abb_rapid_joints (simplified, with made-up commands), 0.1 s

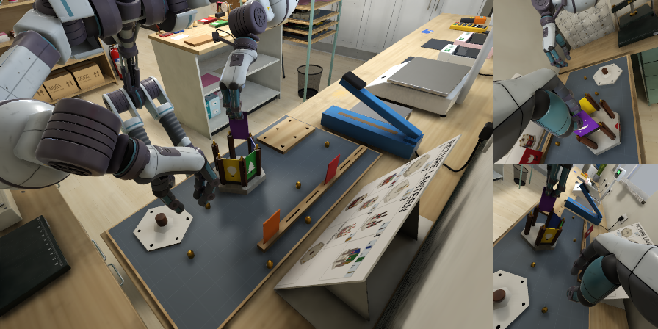R joints 93 48 -53 81 101 -83 -54, 793 -284 196, 0 0 -100, 16 99 0, 26, tips 21 34 154, 30 81 155, 6 81 154. L joints 129 47 -104 122 75 -41 26, 632 0 213, 7 -8 -99, -53 84 -10, 0, tips 22 -46 152, 31 -63 154, 6 -63 154. Torso joints 432. Base. Camera 1161 -437 610, -57 49 -66, 70 71 -7
T_ROB_R: MoveAbsJ [93.5,48.5,-52.6,81.1,100.8,-83.3,-53.6], v10, fine, tool0;
T_ROB_R: g_MoveTo 26.3;
T_ROB_R: Set_thumb [21.0,34.5,153.6];
T_ROB_R: Set_index [30.0,81.3,154.9];
T_ROB_R: Set_middle [6.1,81.1,154.3];
T_ROB_L: MoveAbsJ [128.7,46.7,-104.2,122.3,74.6,-40.8,26.0], v10, fine, tool0;
T_ROB_L: g_MoveTo 0.0;
T_ROB_L: Set_thumb [21.9,-45.8,152.5];
T_ROB_L: Set_index [30.7,-63.4,154.3];
T_ROB_L: Set_middle [6.1,-63.5,154.3];
Set_torso [431.8];
Set_base [0.0,0.0,0.0];

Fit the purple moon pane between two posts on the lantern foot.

T_ROB_R: MoveAbsJ [93.6,48.5,-52.6,81.2,100.8,-83.4,-53.6], v10, fine, tool0;
T_ROB_R: g_MoveTo 26.1;
T_ROB_R: Set_thumb [21.0,34.6,153.6];
T_ROB_R: Set_index [30.1,81.2,155.0];
T_ROB_R: Set_middle [6.1,80.8,154.2];
T_ROB_L: MoveAbsJ [128.8,46.6,-104.9,122.3,73.9,-40.3,26.5], v30, fine, tool0;
T_ROB_L: Set_thumb [23.9,-65.8,144.8];
T_ROB_L: Set_index [29.4,-51.2,149.2];
T_ROB_L: Set_middle [6.6,-55.6,150.4];
Set_base [-0.1,-0.1,0.0];
